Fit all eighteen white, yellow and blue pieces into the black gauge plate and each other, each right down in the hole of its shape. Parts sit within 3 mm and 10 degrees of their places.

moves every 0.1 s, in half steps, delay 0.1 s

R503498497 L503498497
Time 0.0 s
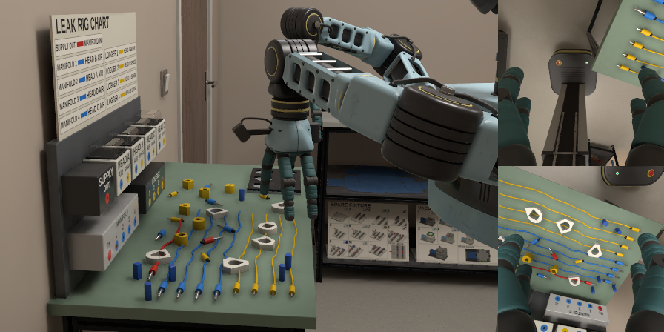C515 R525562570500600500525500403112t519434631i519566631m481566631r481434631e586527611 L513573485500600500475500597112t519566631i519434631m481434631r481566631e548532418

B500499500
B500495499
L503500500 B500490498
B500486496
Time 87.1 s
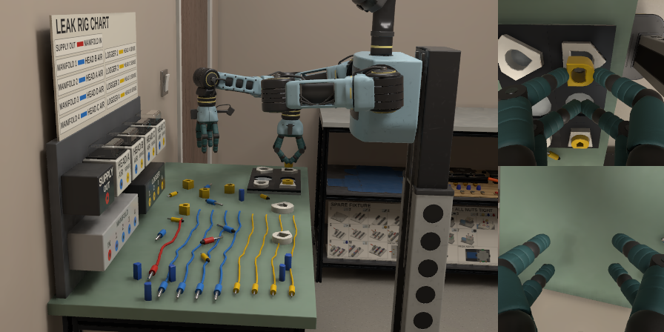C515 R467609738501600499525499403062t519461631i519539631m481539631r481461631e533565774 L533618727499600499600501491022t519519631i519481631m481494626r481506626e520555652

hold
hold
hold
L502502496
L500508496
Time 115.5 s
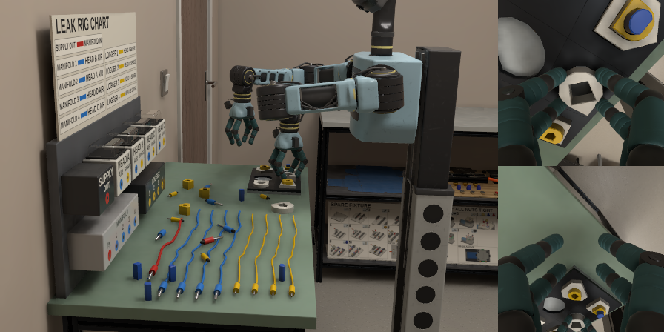C515 R495610762500600500577500564034t519475631i519525631m481525631r481475631e558561804 L532625712500600500590500544028t519522630i519478631m481476631r481524631e517558638

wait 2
L502500498t500495499i500508498m500511497r500489497
L502502498t500498499i500503499m500504499r500496499
Lt500501500i500499500m500499500r500501500
L502498498t500503500i500497500m500497500r500503500
L500496498t500505500i500495500m500495500r500505500
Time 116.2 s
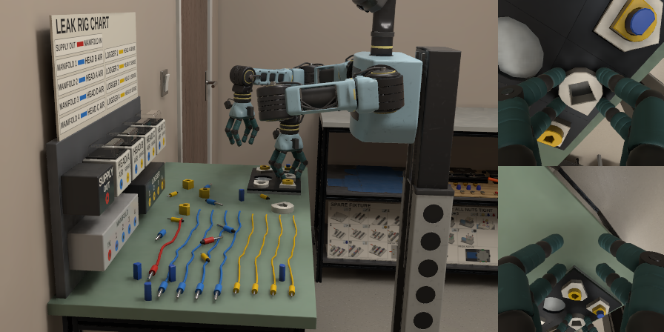C515 R495610762500600500577500564034t519475631i519525631m481525631r481475631e558561804 L532626712500600500590500544030t519523630i519476631m481475631r481525631e517558638

L500490496t500519500i500482500m500483500r500517500
L499468484t500527500i500473500m500473500r500526500
L497446462500498500500i500478500m500479500r500521500
L491442415500496500500t499511500
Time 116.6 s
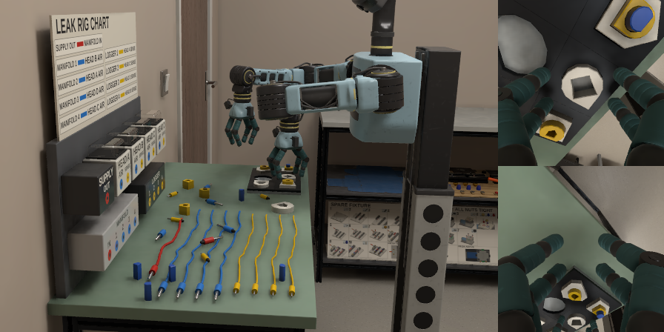C515 R495610762500600500577500564034t519475631i519525631m481525631r481475631e558561804 L531623711500600500590500544072t519545631i519457632m481456632r481544631e517557638

L485452368500494500500
L480470334500492500500m500499500
L479486320498492500500
L479496314498490500500
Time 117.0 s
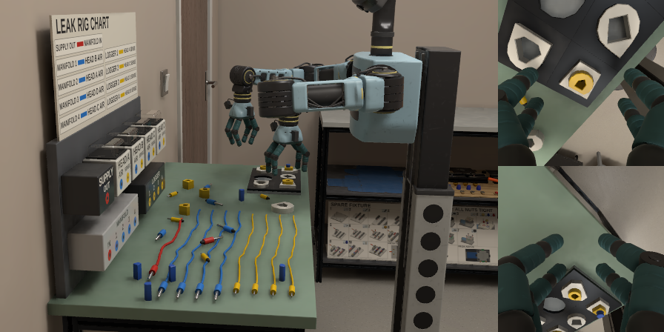C515 R495610762500600500577500564034t519475631i519525631m481525631r481475631e558561804 L529616690499600501588500547086t518551631i519449631m481449631r481551631e516552618

L481502316496490498500
L483514322496490498500
L483528336496492500500
L489540371
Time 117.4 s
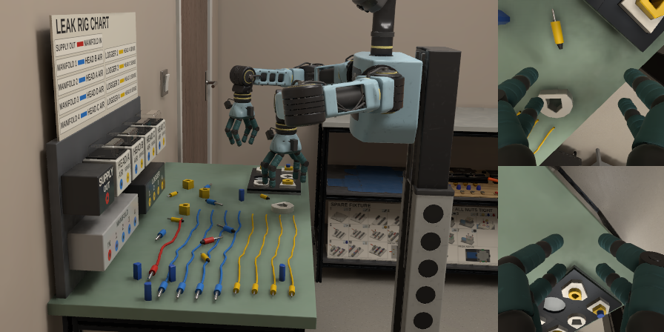C515 R495610761500600500577500564034t519475631i519525631m481525631r481475631e559561805 L525616660500600501586500552086t518551631i519449631m481449631r481551631e530551587

L493544409
L496534450498498500500
hold
hold
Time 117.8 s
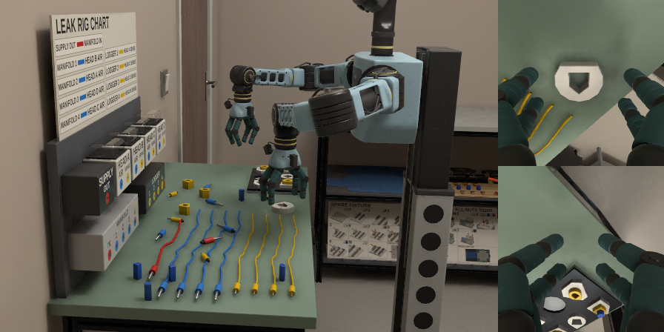C515 R495610761500600500577500564034t519475631i519525631m481525631r481475631e558561804 L524623646500600501585500553086t518551631i519449631m481449631r481551631e544553574

hold
L502500498
hold
L502506498t500488500i500512500m500511500r500488500
L502516500m500512500
L500526500t500488500i500512500m500511500r500488500
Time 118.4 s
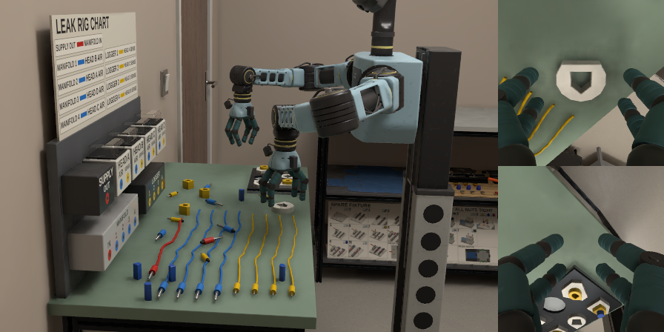C515 R495610761500600500577500564034t519475631i519525631m481525631r481475631e558561804 L524624645500600500585500553082t518548631i519451631m481451631r481549631e545553573

L502528500t500488500i500512500m500511500r500488500
L502522500t500488500i500512500m500512500r500488500
L502512500500500500500t500495500i500511500m500512500r500489500
Lt500495500i500505500m500505500r500495500
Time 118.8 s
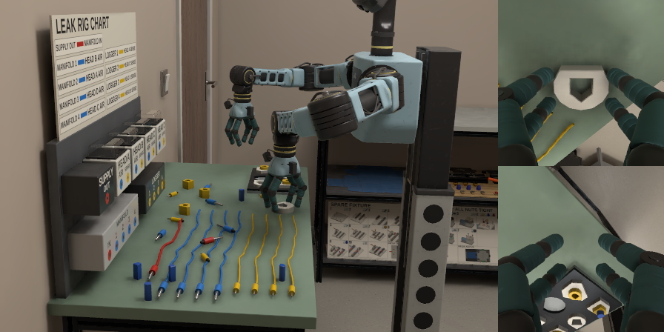C515 R495610761500600500577500564034t519475631i519525631m481525631r481475631e558561804 L523628645500600500585500553050t518532631i519466631m481465631r481534631e544555574

Lt500497499i500504499m500504499r500497499
Lt500491498i500512497m500512497r500488497
Lt500486497i500521495m500521495r500479495
L502486502t500485496i500523494m500523494r500478494e496492504
L501462510500498500500e489480507
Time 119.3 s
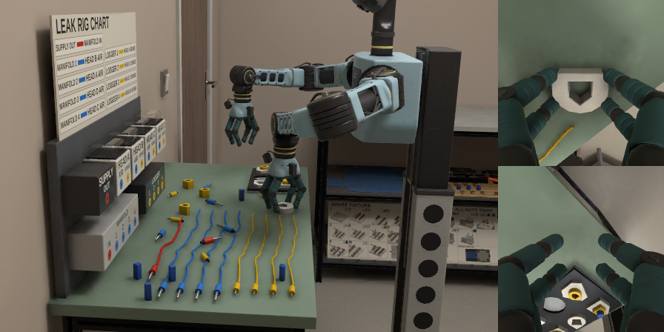C515 R495610761500600500577500564034t519475631i519525631m481525631r481475631e558561804 L523628645500600500585500553044t519529631i519469631m481468631r481530631e544555574

L495438538500482500500
L490426577500454500500
L484432615500428500500
L480452643500410500500
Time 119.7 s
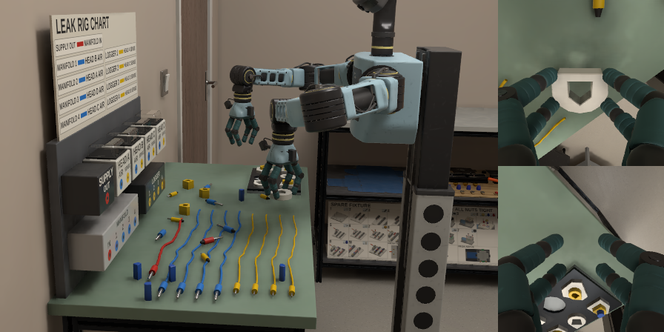C515 R495609761500600500577500564034t519475631i519525631m481525631r481475631e558561804 L522619653500600500576500565043t519529631i519469631m481468631r481530631e539551577

L479472657500400500500
L479486663500396500500
L481496663502394500500e437510659
L481502663502394502500e455510661
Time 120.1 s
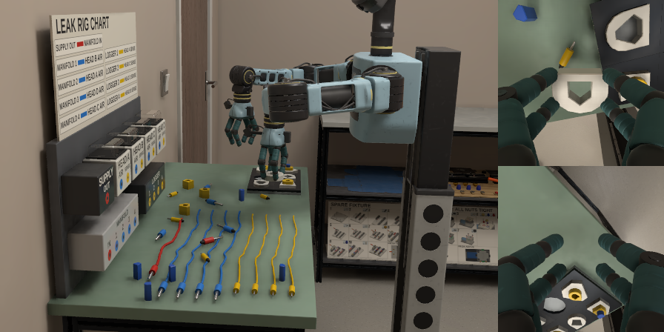C515 R495610762500600500577500564034t519475631i519525631m481525631r481475631e558561804 L517614679501600499528501596043t519529630i519469631m481468631r481530631e522551600

L481512657502400502500e473516656
L482526647502406502500e488522646
L484536621504426502500
L489544585504452504500
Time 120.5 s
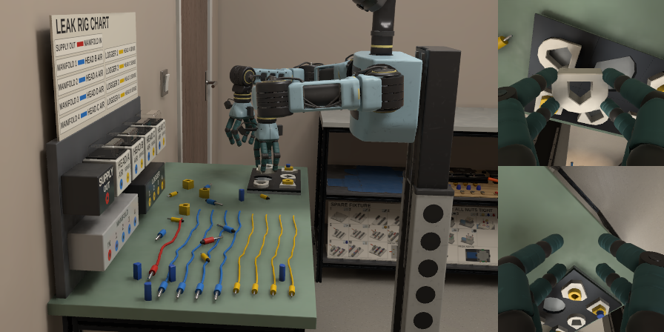C515 R495610762500600500577500564034t519475631i519525631m481525631r481475631e559560805 L514617705502600498472502596043t519529630i519469631m481468631r481530631e516553626

L492538549
hold
L498510504502498502500
hold
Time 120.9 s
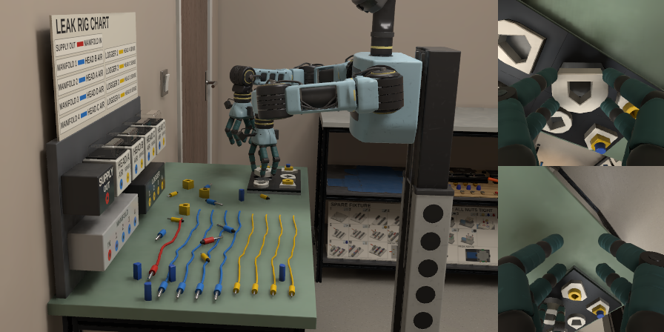C515 R495610762500600500577500564034t519475631i519525631m481525631r481475631e558561804 L512622714500600499458501591043t519529630i519469631m481468631r481530631e517557638

hold
L502500498
L502500498
L500504498
L498508500
L498512500
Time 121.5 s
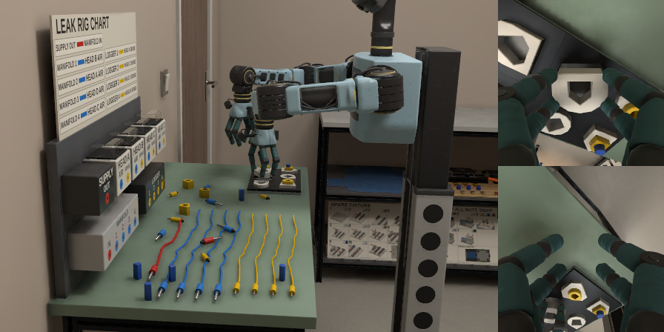C515 R495610762500600500577500564034t519475631i519525631m481525631r481475631e558561805 L512623714500600500458500591043t519529630i519469631m481468631r481530631e517557638

L500512498
L502512498
L502512498
L502508498
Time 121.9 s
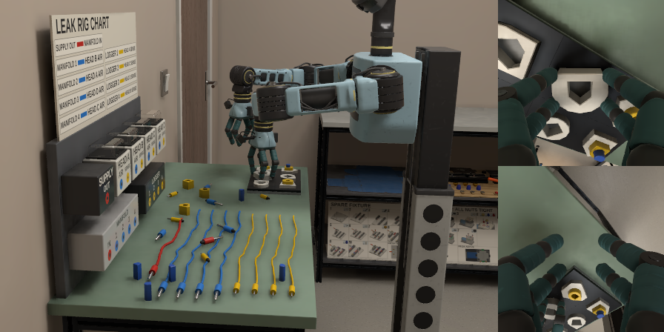C515 R495610762500600500577500564034t519475631i519525631m481525631r481475631e558561805 L512625714500600500458500591043t519529630i519469631m481468631r481530631e517558638

hold
hold
hold
L502502498t500490498i500517496m500517496r500484496
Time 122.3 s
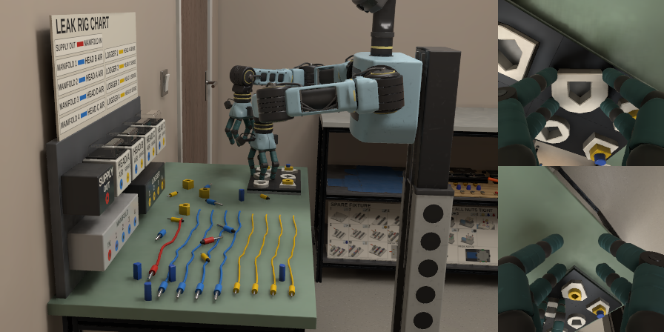C515 R495610762500600500577500564034t519475631i519525631m481525631r481475631e558561805 L512626714500600500458500591045t519529630i519468631m481467631r481530631e517559639

Lt500497499i500506499m500506499r500495499
Lt500501500i500499500m500499500r500501500
L500500498t500503500i500497500m500497500r500503500
L500498498t500505500i500495500m500495500r500505500
L500492496t500507500i500494500m500494500r500507500
L493470491500496500500i500494500m500494500r500507500
L483448483500486500500i500498500m500499500r500504500
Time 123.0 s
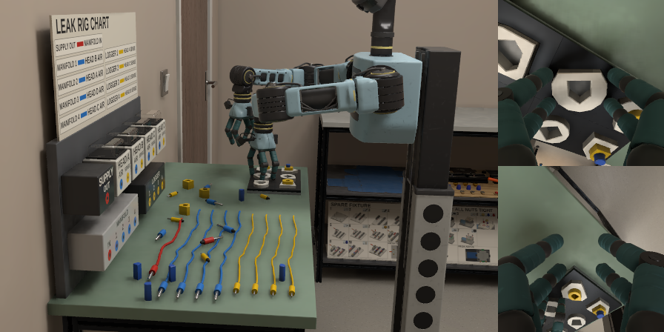C515 R495610762500600500577500564034t519475631i519525631m481525631r481475631e558561805 L512625714500600500458500591056t519536630i519463631m481462631r481536631e517559638

L463444465500454500500m500501500r500501500
L446454449500418500500i500501500
L435470440500390500500
L431480438500378500500
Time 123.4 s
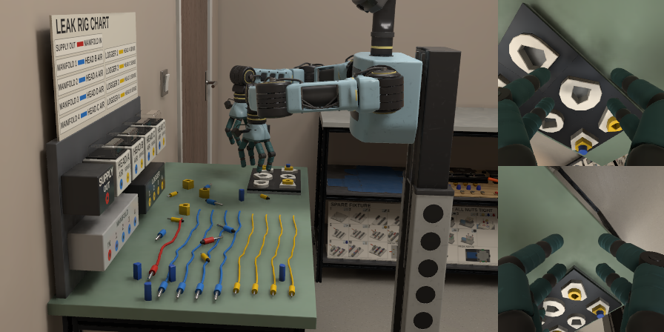C515 R495610762500600500577500564034t519475631i519525631m481525631r481475631e558561805 L505617708500600500433500574060t519537630i519462631m481462631r481538631e516555634

L429488438500374500500
L429494438500372500500
L429496438500372500500t500500501
L431498438500372500500
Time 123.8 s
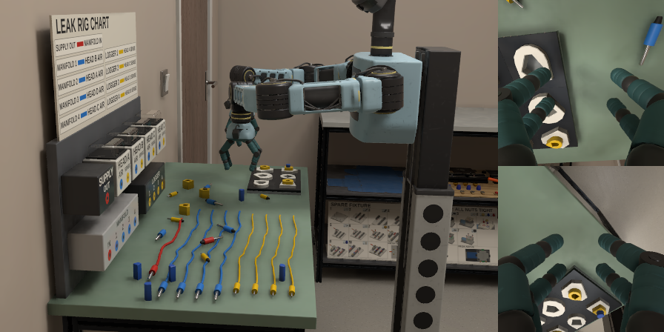C515 R495610762500600500577500564034t519475631i519525631m481525631r481475631e559561805 L493615698500600501401500510059t519537630i519462631m481462631r481538631e516554626

L431500438500372500500
L431502438498374500500
L431502438498374500500
L431506440498374502500
